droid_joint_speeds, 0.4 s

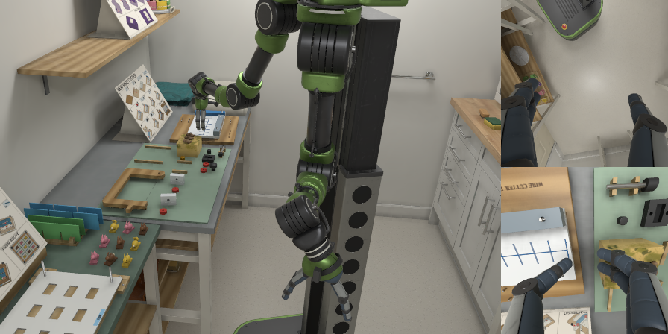R joints 66 26 63 -26 -60 -135, 282 -778 106, 1 3 -100, 24 97 3, 36, tips 0 -27 145, 12 26 146, -12 26 146. L joints 65 -18 125 -38 -98 -113, 137 485 169, 0 -6 -100, -78 62 -3, 126, tips 0 75 145, 12 -74 147, -12 -74 147. Torso joints 816. Base. Camera 466 1266 949, -18 -87 -46, -98 19 3

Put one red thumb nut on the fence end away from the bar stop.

[-0.12, -0.26, 0.48, -0.17, -0.44, 0.37, 0.72, 0.000, 0.000, 0.000, 0.000, 0.000, 0.000, 0.000, 0.000, 0.000, 0.00, 0.00, 0.00, 0.00, 0.00, 0.00, 0.00, 0.000, 0.000, 0.000, 0.000, 0.000, 0.000, 0.000, 0.000, 0.000, 0.000, 0.000, 0.000, 0.000]
